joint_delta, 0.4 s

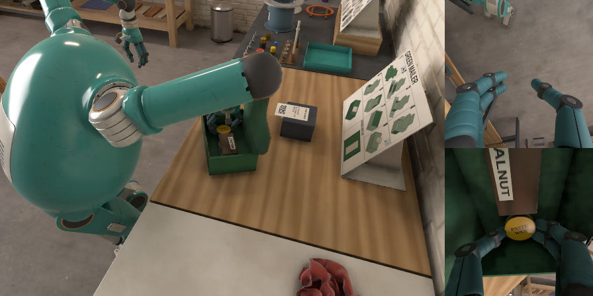R joints -46 147 62 122 98 -47 -80, 402 -142 36, 7 17 -98, -90 44 1, 44, tips 0 -29 145, 12 34 146, -12 30 146. L joints 54 126 -34 143 110 -65 -26, 293 341 106, -2 0 -100, -33 95 1, 40, tips 0 29 146, 12 -28 147, -12 -28 146. Torso joints 403. Base. Camera -82 -819 742, 41 59 -70, 82 -57 1

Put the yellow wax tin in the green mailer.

R585496455519523515504485t500509498i500494499m500491498 L395650568504600634410501t500500500i500500500m500500500 T481 B500500500
